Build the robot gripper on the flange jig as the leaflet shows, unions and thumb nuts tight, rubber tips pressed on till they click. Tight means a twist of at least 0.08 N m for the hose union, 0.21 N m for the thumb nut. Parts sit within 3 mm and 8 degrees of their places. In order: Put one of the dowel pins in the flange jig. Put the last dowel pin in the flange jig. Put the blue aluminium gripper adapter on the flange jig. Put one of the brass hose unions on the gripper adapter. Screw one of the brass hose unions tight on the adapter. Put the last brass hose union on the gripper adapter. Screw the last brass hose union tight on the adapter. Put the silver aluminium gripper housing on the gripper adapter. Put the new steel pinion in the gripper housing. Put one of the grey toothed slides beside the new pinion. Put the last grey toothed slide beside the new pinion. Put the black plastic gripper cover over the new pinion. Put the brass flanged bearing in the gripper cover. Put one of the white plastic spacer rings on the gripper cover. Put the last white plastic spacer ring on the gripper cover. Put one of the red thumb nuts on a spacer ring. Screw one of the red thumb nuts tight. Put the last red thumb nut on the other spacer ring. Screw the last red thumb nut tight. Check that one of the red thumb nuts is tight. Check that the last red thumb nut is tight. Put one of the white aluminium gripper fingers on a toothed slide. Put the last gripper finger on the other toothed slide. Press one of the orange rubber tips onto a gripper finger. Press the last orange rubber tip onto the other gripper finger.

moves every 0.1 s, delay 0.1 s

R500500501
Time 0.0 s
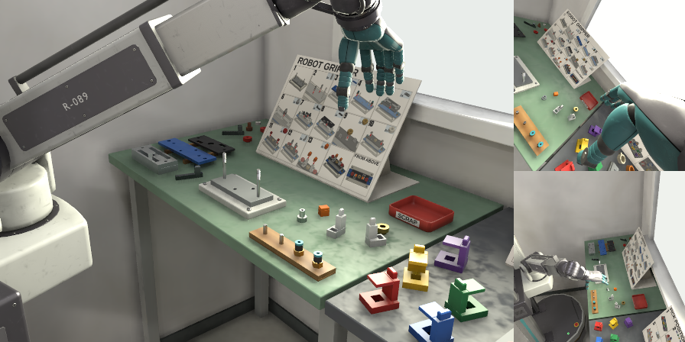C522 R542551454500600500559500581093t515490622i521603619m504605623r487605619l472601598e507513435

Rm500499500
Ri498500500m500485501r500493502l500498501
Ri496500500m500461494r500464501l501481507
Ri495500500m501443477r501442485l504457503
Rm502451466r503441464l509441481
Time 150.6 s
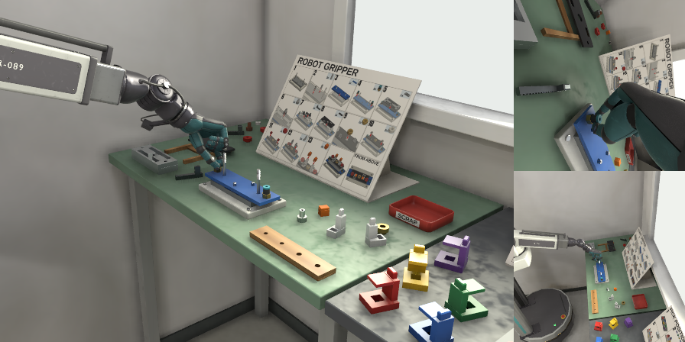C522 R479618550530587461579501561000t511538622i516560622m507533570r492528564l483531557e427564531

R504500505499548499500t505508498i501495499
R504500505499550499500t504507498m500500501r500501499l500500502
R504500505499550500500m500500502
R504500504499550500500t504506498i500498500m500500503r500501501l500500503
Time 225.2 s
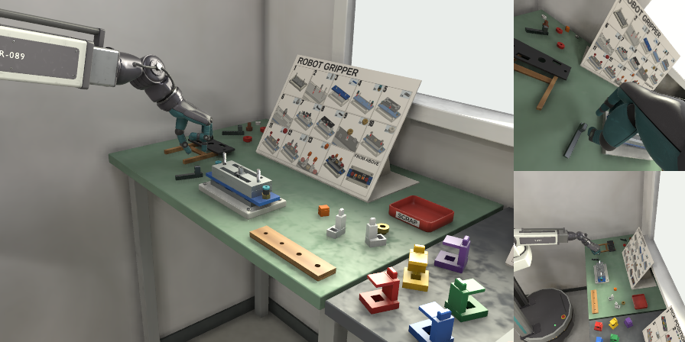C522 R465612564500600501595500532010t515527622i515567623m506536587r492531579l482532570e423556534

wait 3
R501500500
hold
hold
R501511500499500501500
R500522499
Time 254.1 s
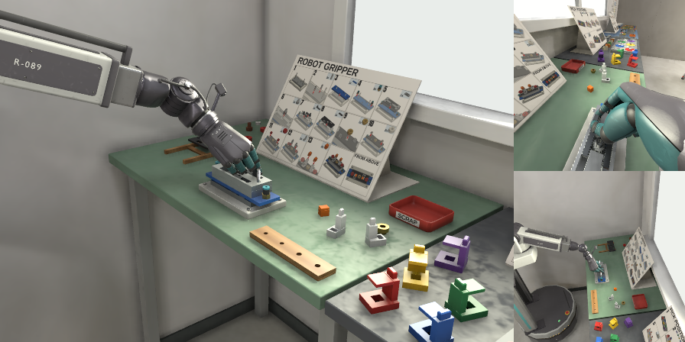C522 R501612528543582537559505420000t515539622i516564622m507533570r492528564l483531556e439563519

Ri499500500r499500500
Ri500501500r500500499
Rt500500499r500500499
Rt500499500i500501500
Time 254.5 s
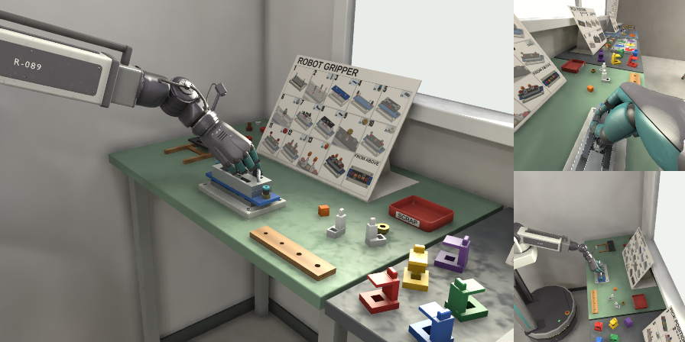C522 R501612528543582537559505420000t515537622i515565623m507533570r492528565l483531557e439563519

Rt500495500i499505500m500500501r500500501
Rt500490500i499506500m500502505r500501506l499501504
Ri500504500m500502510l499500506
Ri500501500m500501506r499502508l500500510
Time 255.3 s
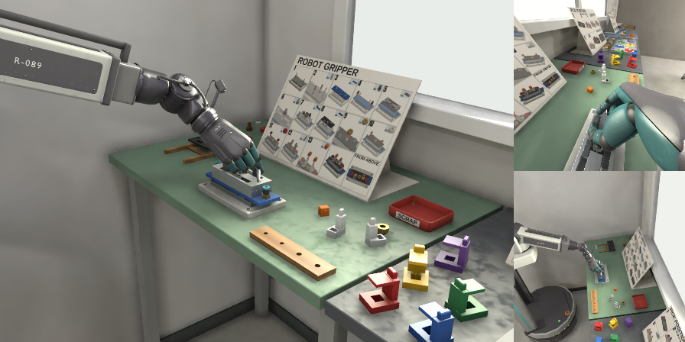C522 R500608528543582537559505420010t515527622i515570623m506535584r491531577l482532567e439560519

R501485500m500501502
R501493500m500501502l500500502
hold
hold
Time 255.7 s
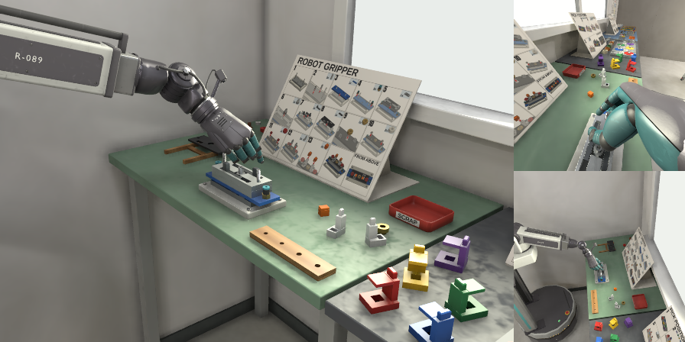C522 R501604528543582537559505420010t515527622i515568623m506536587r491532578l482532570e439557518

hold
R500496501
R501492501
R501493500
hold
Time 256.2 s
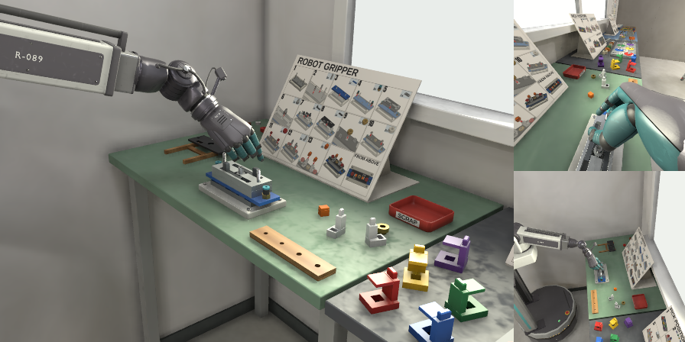C522 R501602528543582537559505420010t515527622i515568623m506536587r491532578l482532570e439555518

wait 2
Rt500499501i500502501
Rt500491502i500511500m499505508
Rt500478502i503521499m498524528
Rt500473501i506526498m499544534
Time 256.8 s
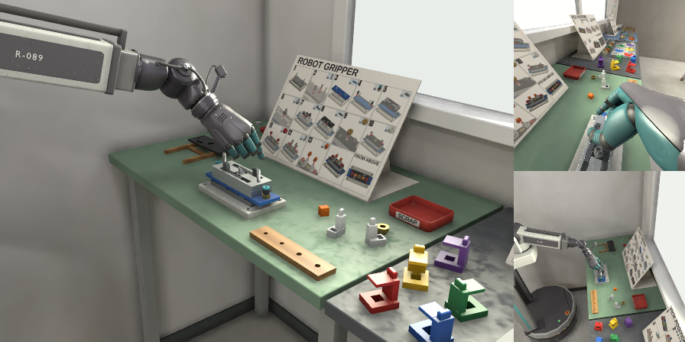C522 R501602527543582537559505420021t515522623i515576623m506540593r491532578l482532570e439555518

Rt500475499i505522496m501554524
Rt500483498i506514497m502539510
Ri504507498m501526500
hold
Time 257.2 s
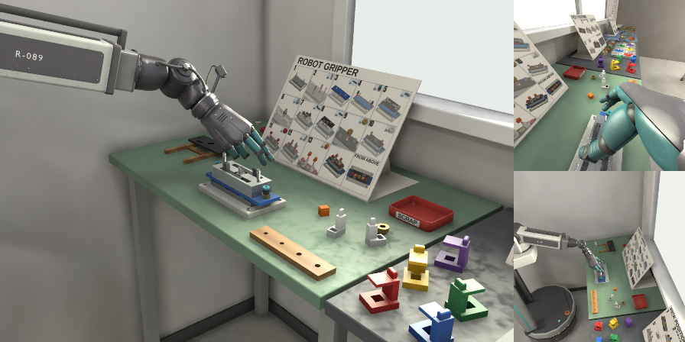C522 R501602527543582537559505420091t515493623i523602620m506596624r491532578l482532570e439555518

hold
R497501512499496501500t500503500i500496501m500497500
R492502524498492502500t500507500i500493502m500492500
R488502535497487503500t500509500i500491503m500489500
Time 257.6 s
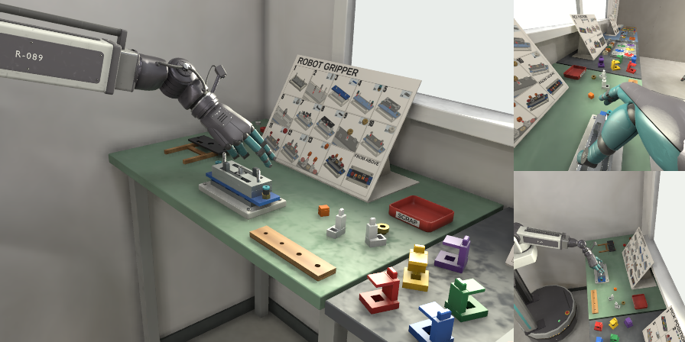C522 R500602531541583538562505422093t515492622i524601620m506602623r491532578l482532570e438555521

R487502542495483504500t500510500m500495500
R485502547493478505500t500504499i500494501m500495500
R485502548493475505500t500504500i500497501m500496500
R486502546492474505500t500501500i500499500m500498500
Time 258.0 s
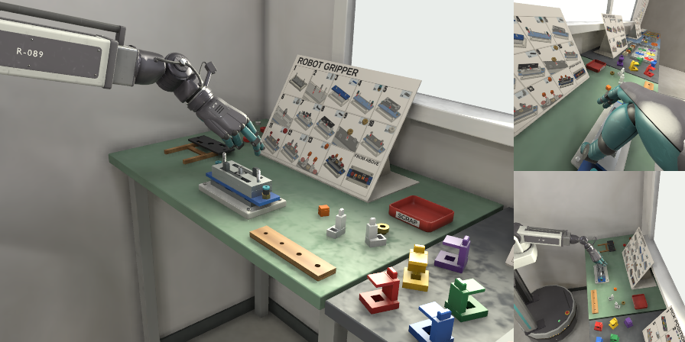C522 R493603549525588540581504441075t515502622i524592622m506593623r491532578l482532570e436553531

R488502542491475504500t500502500i500499500m500499500r500499498l501500500
R488502542491474503500t500501500m500499500r500500499l500500501
R488501542492474502500i500499500m500498500
R488501542492474501500m500499500
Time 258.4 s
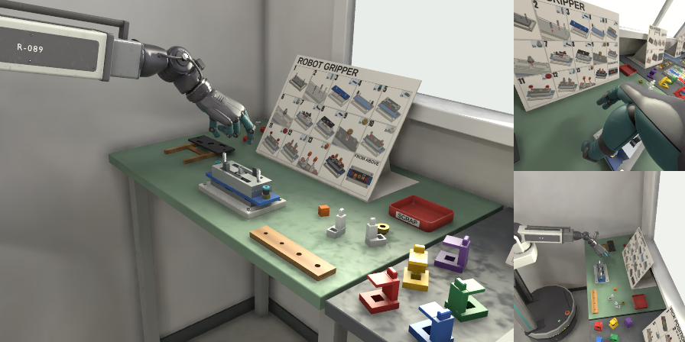C522 R487604567506594533597502475072t515504622i524590622m506591623r491531578l482532570e437552541

R488502541491474501500
R487502542491474500500i500499500
R487502543491474499500
R485503545491474497500i500501500
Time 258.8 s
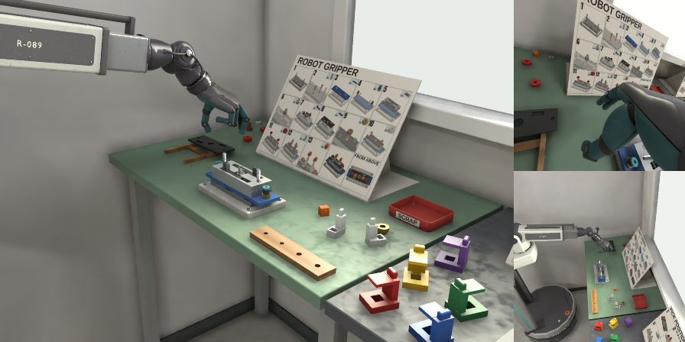C522 R480605587495598517599502517071t515504622i524589622m506590623r491532578l481532570e438551553

R484504546492475497500i500501500
R483505546493477497500
R484506545494478496500
R487510539495482497500
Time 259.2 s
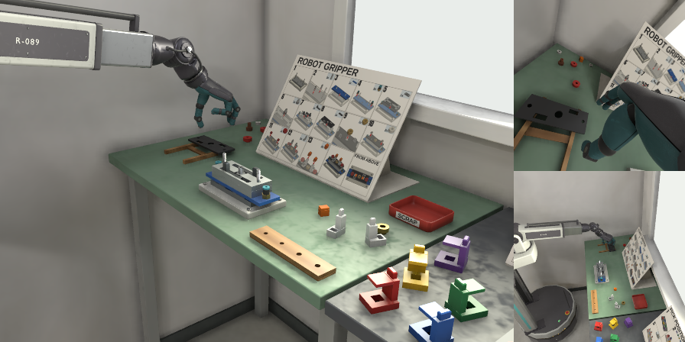C522 R474607604497600506589501546071t515504622i524590622m506590623r491532578l481532570e436552568

R489514532497486497500
R493518522498491498500
R498518511499495499500
R500512504500497500500
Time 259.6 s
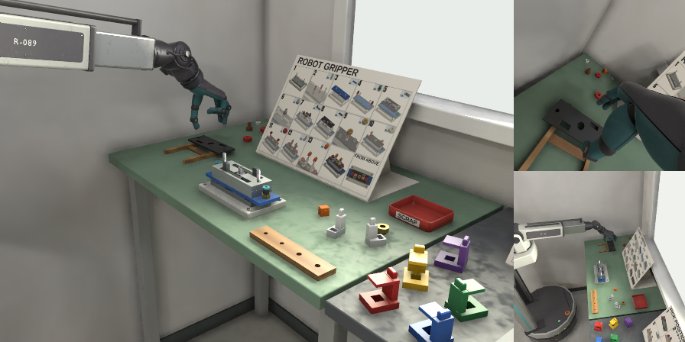C522 R470613616500600500579500561071t515504622i524590623m506590623r491532578l481532570e436558577

R500505501
hold
hold
hold
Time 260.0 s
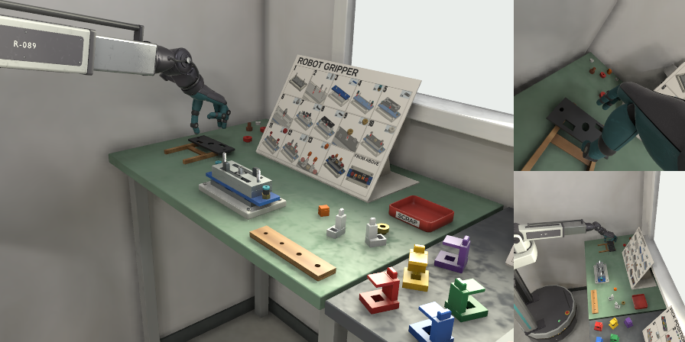C522 R470615616500600500578500563071t515504622i524590623m506590623r491532578l481532570e436559577

hold
R502500499
hold
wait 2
R501510500
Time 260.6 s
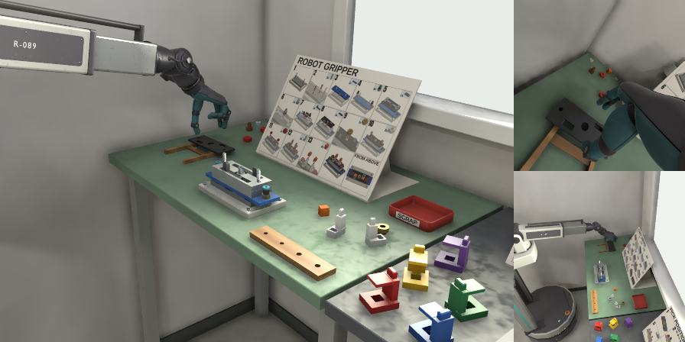C522 R470615616500600500578500563071t515504622i524590623m506590623r491532578l481532570e436559576

R501520500500501500500
R501523500
R501522500
R501517500
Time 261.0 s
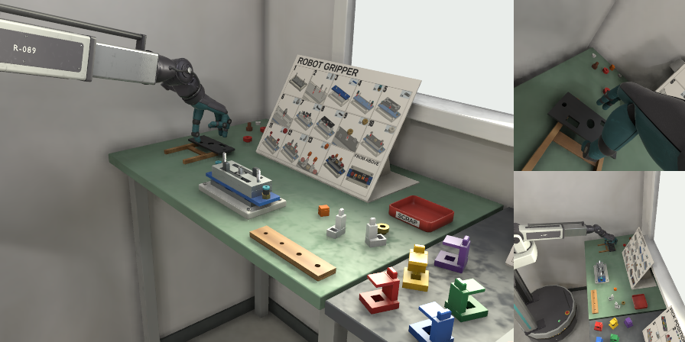C522 R470624616500600500578500562071t515504622i524590623m506590623r491532578l481532570e436567577

R501512500
R500506500
R500502500
hold
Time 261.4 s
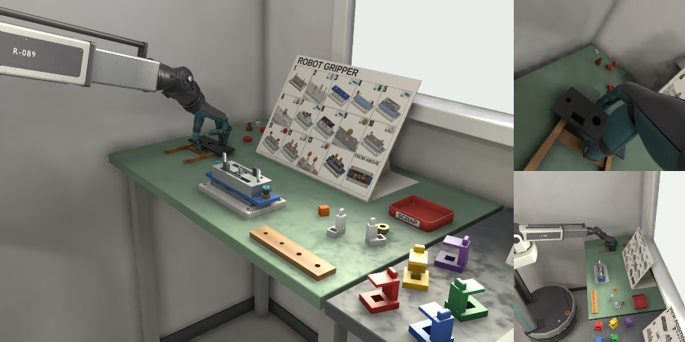C522 R470627616500600500578500562071t515504622i524590623m506590623r491532578l481532570e436570577

hold
Rt500504500i500493500m500496500
Rt500505500i500492500m500495500
Ri500493500m500495500
Rt500503500i500493500m500495500
Rt500502500i500493500m500495500
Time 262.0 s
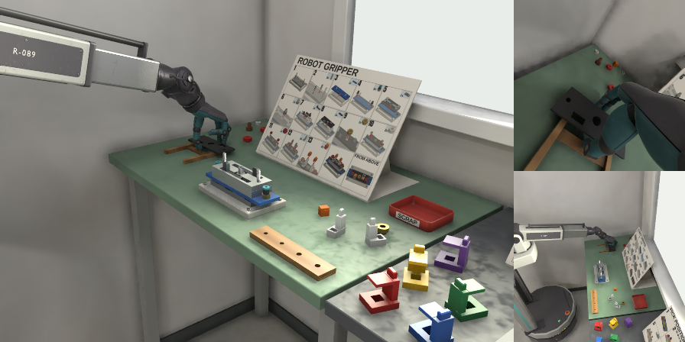C522 R470627616500600500578500562060t515509622i524582623m506585623r491532578l481532570e436570577

Rt500503500i500493500m500495500
Rt500499500i500499500m500495500
Rm500495500
Rt500503500m501500500
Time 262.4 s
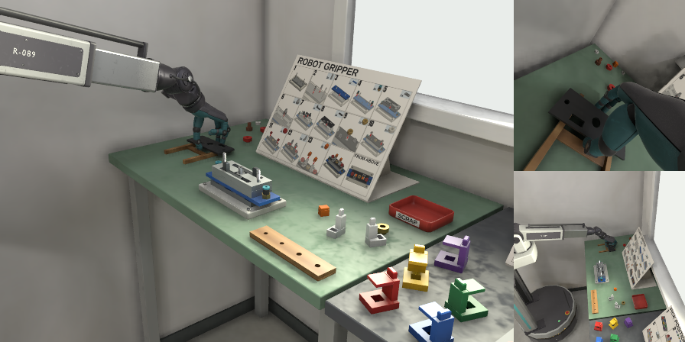C522 R470627616500600500578500562056t515508622i524579623m506579623r491532578l481532570e436570577

Rt500516498i499494500m500496499r500499498l501500499
Rt501527495i499488499m500490497r500499496l502499497
Rt502532492i498482498m499483496l502499496
Rr500499496l502500496
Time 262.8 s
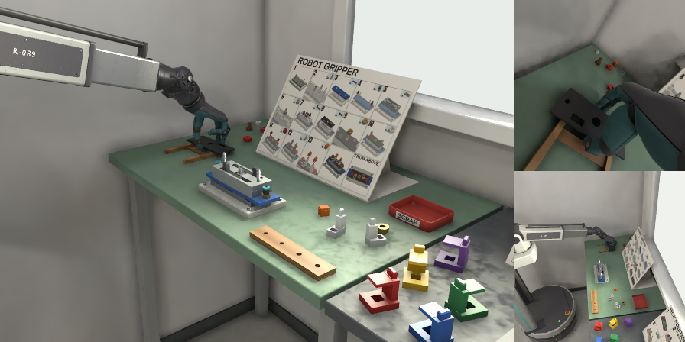C522 R470627616500600500578500562053t515512622i524580623m506580623r491531576l482531568e436570577

R501497500i498480497m500482495r500499496l502500496
R501491500t502531492r500499496l501499496
R500487500r500499496l501499496
R500485499r500499496l501500496
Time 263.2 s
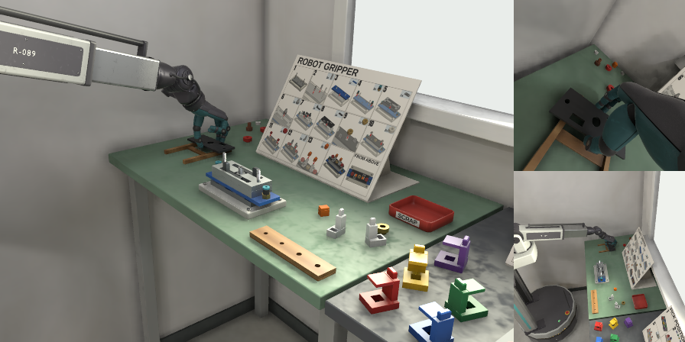C522 R470624616500600500578500562052t515512623i524579623m507579623r491530571l483530562e436567577

R501487499500499500500i499482498r500499496
Rr500499496l500500498
Rr500500496l500500498
Rt503532491r500500496
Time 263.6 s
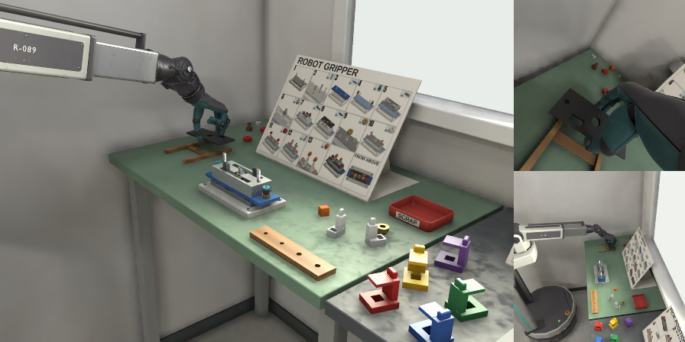C522 R470621616500600500578500563052t515512623i524579623m507579623r492528567l483530558e436564576

hold
R501494497r500500497l500501500
R503484491
R507478479500501501500
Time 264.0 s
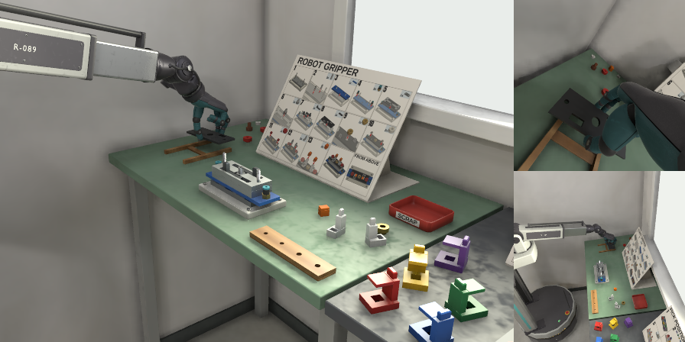C522 R471617614500600500578500563052t515512623i524579623m507579623r492529565l483531556e436561575

R511479464
R514481451
R517483444500501500500
R519484440500502501500
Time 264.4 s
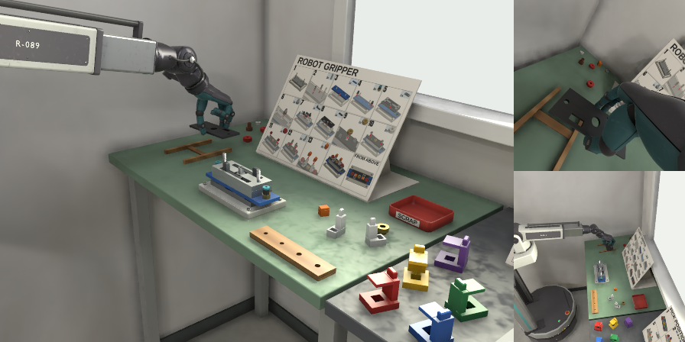C522 R476609595500600501579500562052t516512623i524579623m507579623r492529565l483531556e440554557

R520486438500502501500
R519488438500502501500
R519488437500502501500
R518487439500502500500
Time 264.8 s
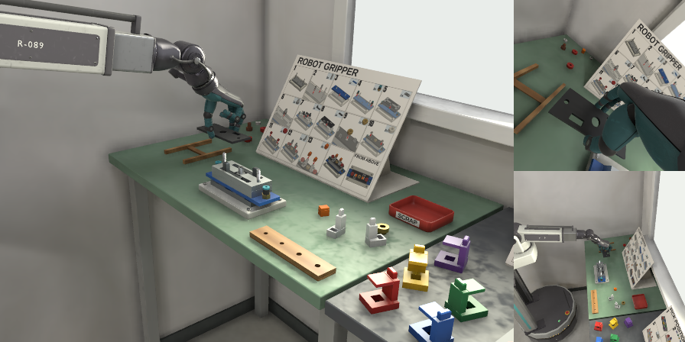C522 R485602564498600502581500559052t516512623i524579623m507579623r492529565l483531556e444549534

R518487440
R517488444500501501500
R517492448
R514498455499501500500
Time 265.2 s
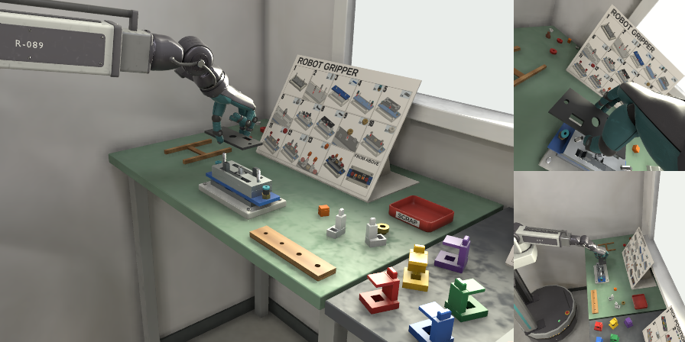C522 R491598541498600503581500558052t516512623i524579623m507579623r492529565l483531556e449544513

R512506464499501500500
R508512476
R505516488
R502513497
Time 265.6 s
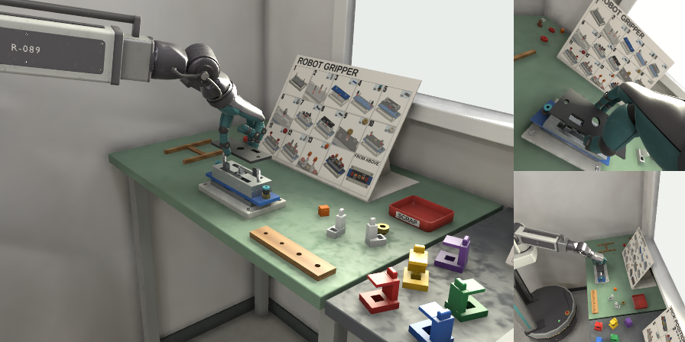C522 R494603532497600503582501558052t516512623i524579623m507579623r492529565l483531556e451548504

R501507501
R500502501
hold
hold
hold
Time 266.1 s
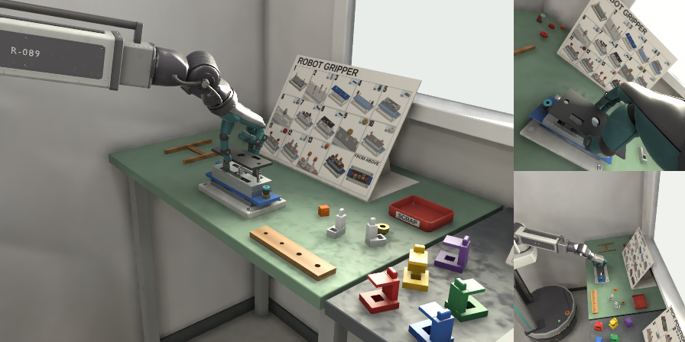C522 R494604531498600502582501558052t516512623i524579623m507579623r492529565l483531556e451549504

hold
R500500502
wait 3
R500503501
R500505502
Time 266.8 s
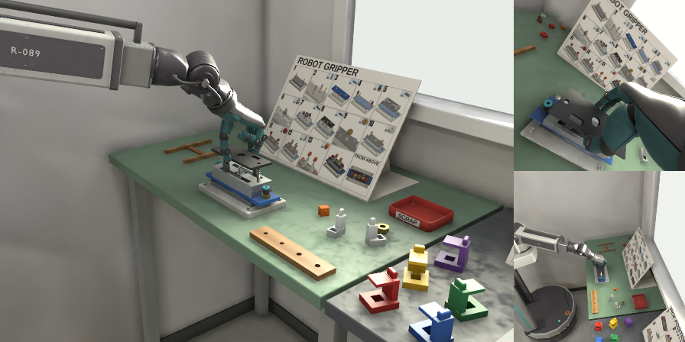C522 R494605532498600502582501557052t516512623i524579623m507579623r492529565l483531556e451550504

R500505502
R500503501
R500503500
hold
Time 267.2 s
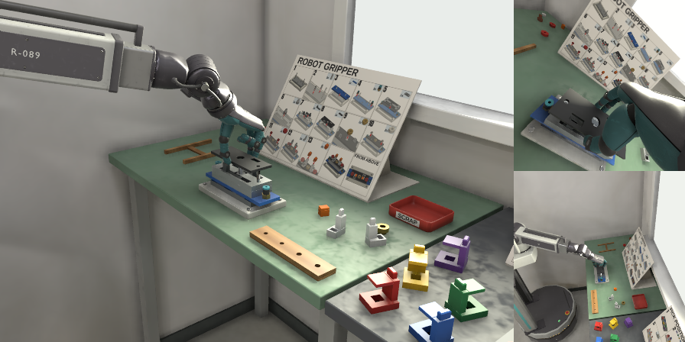C522 R494607532498600502582501558052t516512623i524579623m507579623r492529565l483531556e451551505

R501502500
R501502500
hold
hold
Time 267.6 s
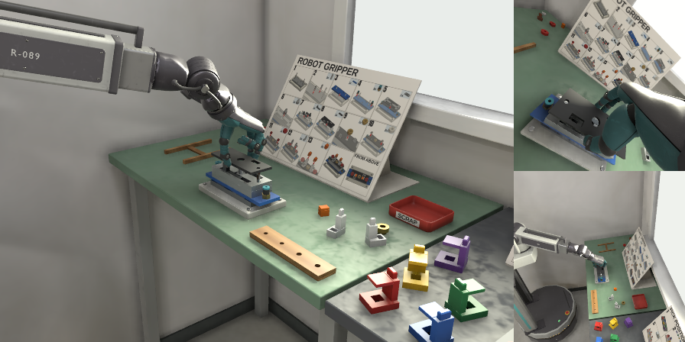C522 R494607532498600502582501558052t516512623i524579623m506579623r492529565l483531556e451552504

Rt504531491m498483496r500500498
hold
R500501501
R500508501
R501515501
R501516501
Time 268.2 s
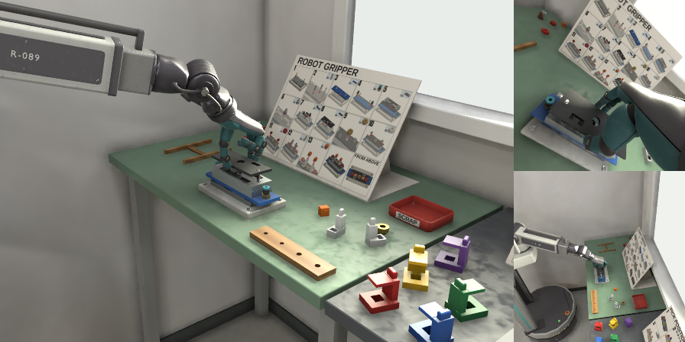C522 R494610532498600502582501558052t516513623i524579623m505580623r492529564l483531556e451554505

R501513501
R501507501
hold
hold
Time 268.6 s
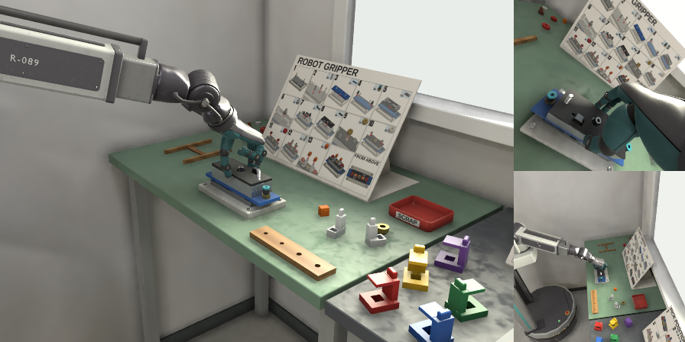C522 R494614532498600502582501558055t516511623i525580623m506580623r492529565l483532556e452557505

Rt501516497i499490499m500491498r500500499
Rt500499500i500499500m500499500r500501500l500501500
Ri500501500m500501500r499500500l500500499
Rr500499500l500499500
Rt500500499i500501500m500501500r500499500l500499500
Ri500501500m500501500l500500501
Rt500496500i500505500m500505500r500501500
Rt500493500i500508500m500508500r500500503l500500502
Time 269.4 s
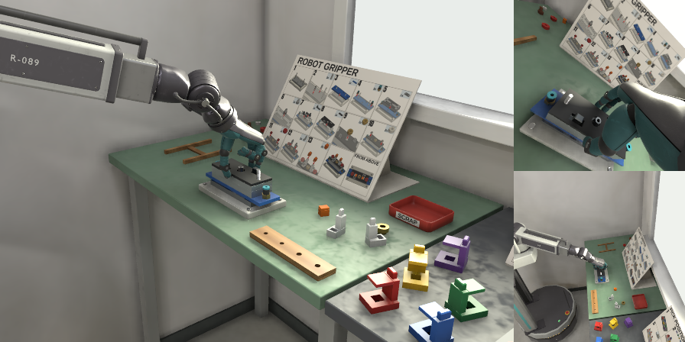C522 R494614532498600502582501558057t516510622i525582623m506582623r492528565l482531556e452557505

Ri499508500m500508500r500502507l500500506
Rt500498500m500504500r500501507l500501508
Rr499502508l500501510
Rr499502506l500501508
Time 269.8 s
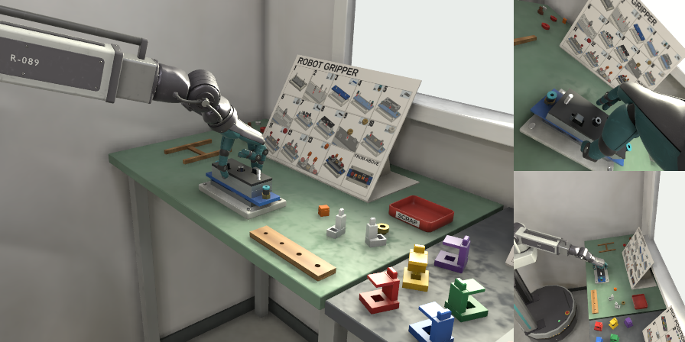C522 R494614532498600502582501558072t515504622i524590623m506590623r492530572l482531563e452557505

R500497501r500501503
R500491501r500501502
R500486500l500501502
R500483500
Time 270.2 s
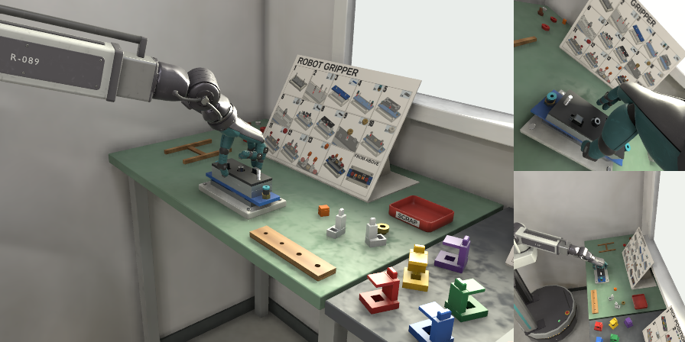C522 R494611532498600502582501558071t515504622i524590623m506590623r491531578l482532569e451554505

R500486500
Rl500500501
hold
hold
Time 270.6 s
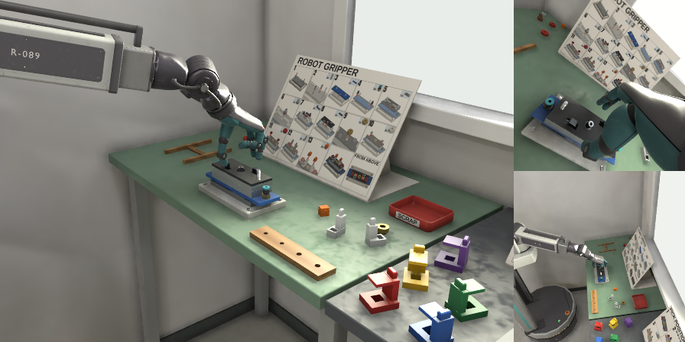C522 R493607532498600502582501557071t515504622i524590623m506590623r491532579l482532570e451551504

R501500501
R502499500t500502499i500499500m501499499
R508492497t500506500i500495501m501495500
R516486492t500509500i500492500m500492500
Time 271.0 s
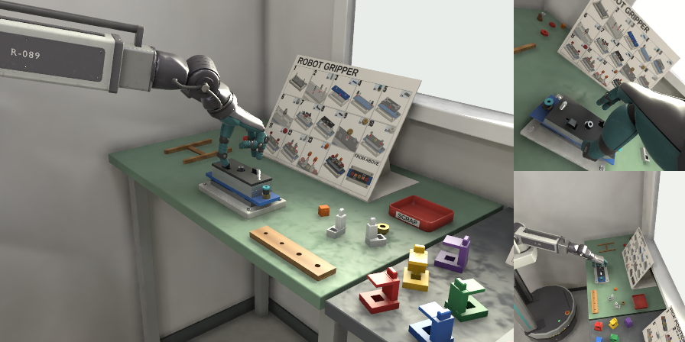C522 R496604531498600502582501558064t516508622i524587623m507587623r491532579l482532570e452550504

R528486484500501500500t499510500i500490500m500490500
R539490477500502500500t499508500i500491500m500489500
R548495473499503500500t500506500i500497500m500495500
R553499471499503499500t500505500i500496500m500496500
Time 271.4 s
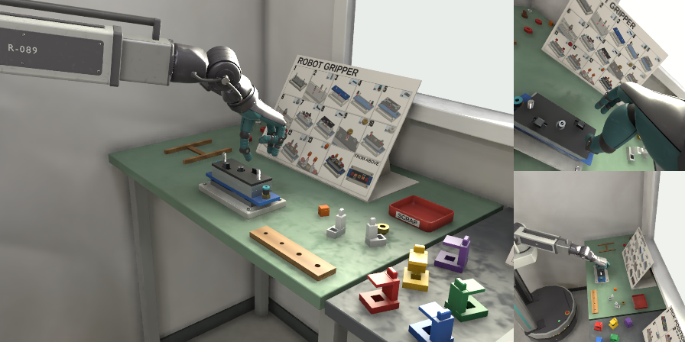C522 R513601520497600502584501555044t515518622i524578623m506576623r491532579l482532570e466547497

R554503471499503499500t500495500i500498500m500499500r500499499
R554503471499504499500t500495500i500497500m500498500r500499498l501500499
R553503472499504499500t500498500m500499500r500500499l500500501
R551503472499503498500t500504500l500500501
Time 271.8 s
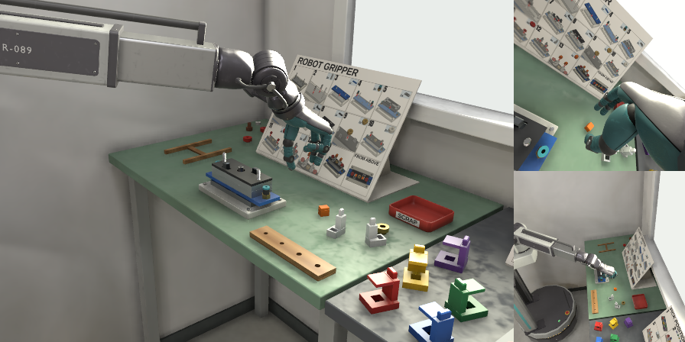C522 R533602509498600501586501551045t515515622i524575623m506575623r491531578l482532570e488548488

R552502471499503498500t500506500
R551502471499504499500t500502500i500499500m500499500l501500500
R548505472499503499500t500501500r500499498l501500499
R544510474499503499500t500502500i501500500m500501500r500500499l500500501
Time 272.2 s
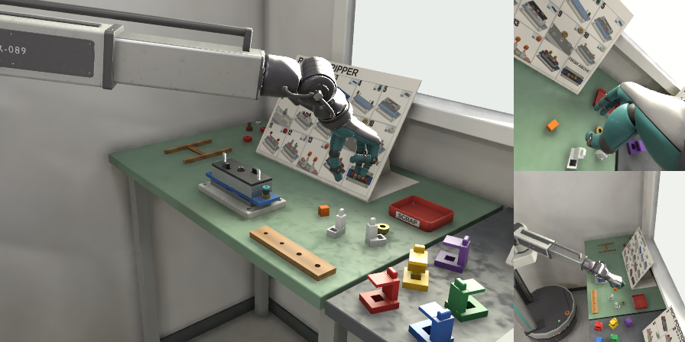C522 R554603496499600501588501548040t515519622i524574623m506574623r491531578l482532570e508549479

R534517480i500501500m500501500
R524523487
R513525493500501499500
R506523499l501501500
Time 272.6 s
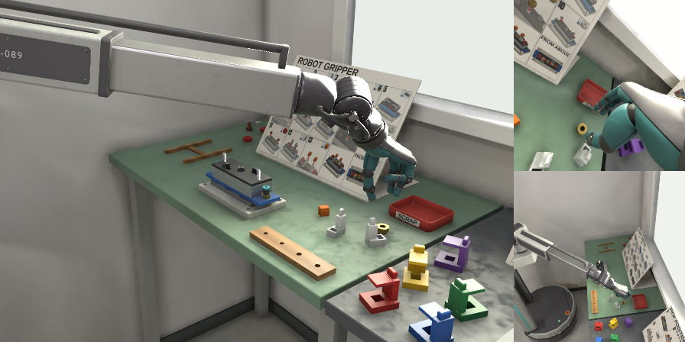C522 R566612489499600500589501546039t515521622i524575623m506575623r491532578l481532571e519558473

R501513502
R500505502
hold
hold
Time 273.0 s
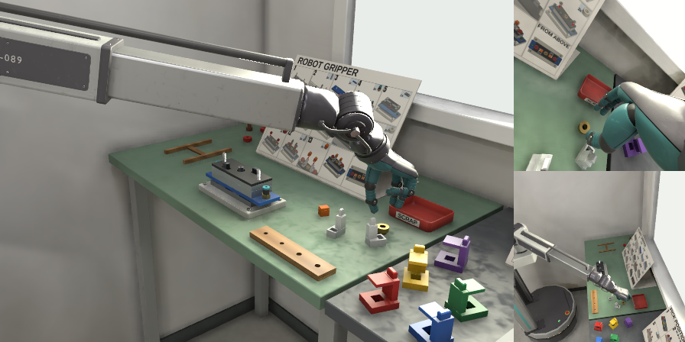C522 R566616489499600501589500545039t515521622i524575623m506575623r491532578l482532570e519561473

R500510500499500499500
R501520500
R501523500
R500521501
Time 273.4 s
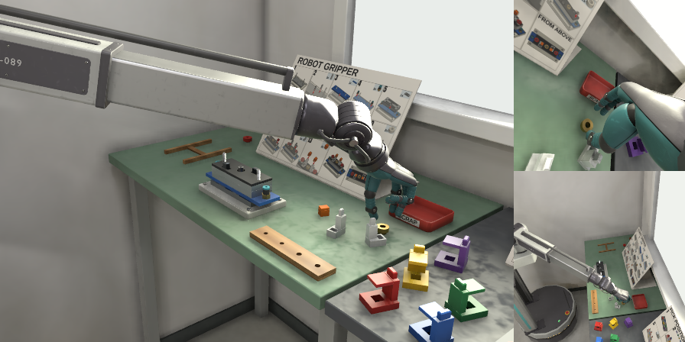C522 R567623489500600500589500545039t515521622i524575623m506575623r491532578l482532570e519567473

R500517501
R500512501
R500507501
hold
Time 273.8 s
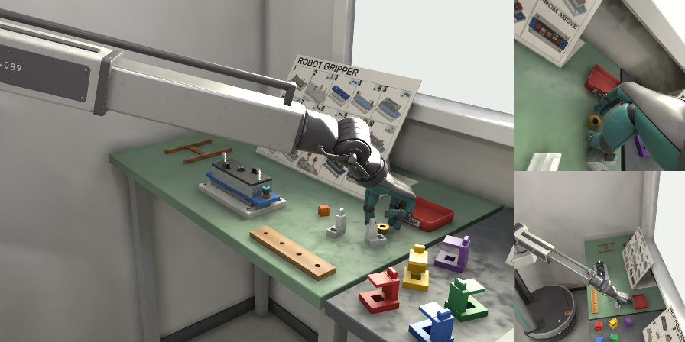C522 R567628489500600500589500545039t515521622i524575623m506575623r491532578l482532570e519572473

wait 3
Rt500502500i500497500m500498500
Rt500506500i500494500m500495500
Ri500494500m500495500
Rt500505500i500493500m500495500
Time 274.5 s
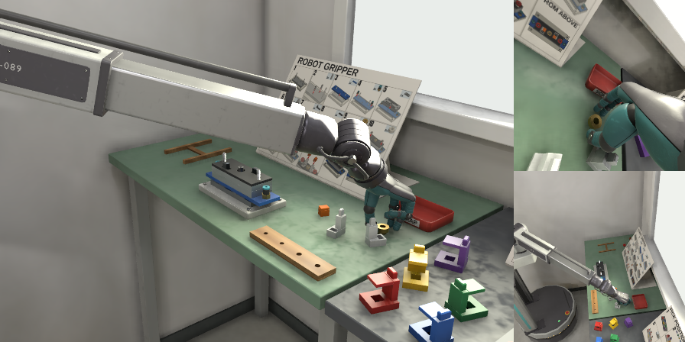C522 R567628489500600500589500545030t515525622i524570623m506571623r491532578l482532570e519572473

Rt500505500i500494500m500495500
Rt500505499i500493499m500495500
Rt500505499i500493499m500495500
Rt500500499i500499500m500495500
